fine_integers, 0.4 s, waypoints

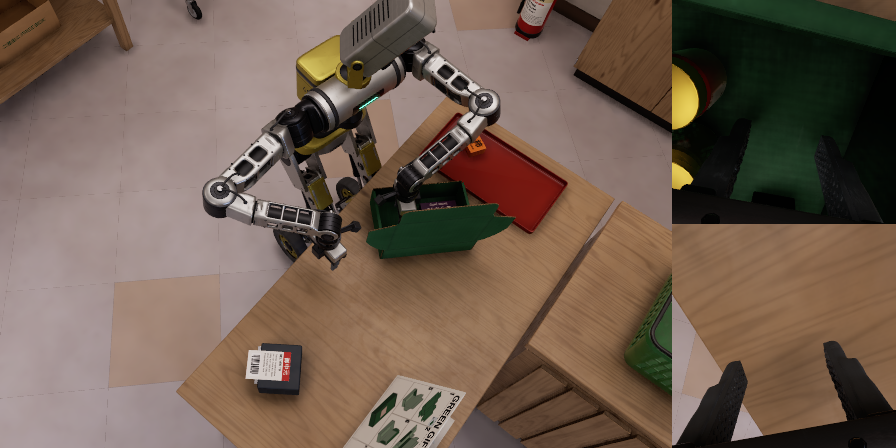R 336 -335 872, 0 0 -100, 100 0 0, 60. L 352 -48 831, 0 1 -100, -84 55 0, 51. Base. Camera 817 -807 2448, -31 32 -90, 65 76 5
33601,-33495,87158,-22214,-22171,39,6044,35244,-4765,83130,-14960,27584,86,5068,0,0,0

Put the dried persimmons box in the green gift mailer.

33605,-33489,87135,-22214,-22166,38,6044,35186,-4881,81950,-14945,27587,-72,6568,-7,-8,0
